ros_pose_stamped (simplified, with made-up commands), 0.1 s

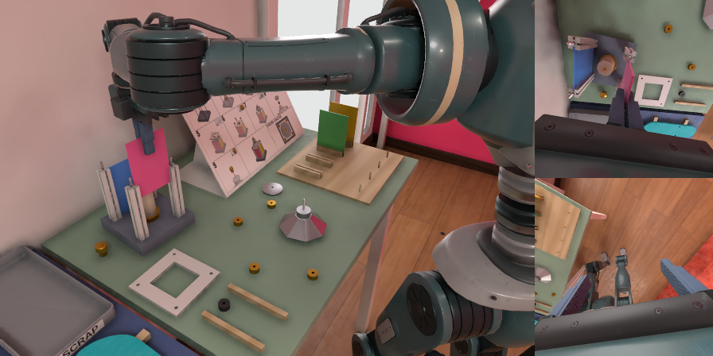R 357 -215 383, 0 0 -100, 0 -100 0, 110. L 272 623 219, 0 -1 -100, -74 -67 0, 2. Base. Camera -458 493 614, 82 -12 -55, -15 -99 0
right_pose: {position: {x: 0.3571, y: -0.2146, z: 0.3831}, orientation: {x: -1.000, y: 0.000, z: 0.000, w: 0.000}}
right_gripper: {position: 0.1100}
left_pose: {position: {x: 0.2723, y: 0.6228, z: 0.2186}, orientation: {x: 0.914, y: -0.406, z: 0.003, w: 0.002}}
left_gripper: {position: 0.0022}
base: {forward: 0.0000, left: 0.0000, turn_left: 0.000}

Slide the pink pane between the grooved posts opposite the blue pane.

left_pose: {position: {x: 0.2733, y: 0.6226, z: 0.2136}, orientation: {x: 0.914, y: -0.406, z: 0.003, w: 0.002}}
left_gripper: {position: 0.0000}
base: {forward: 0.0000, left: 0.0001, turn_left: 0.000}
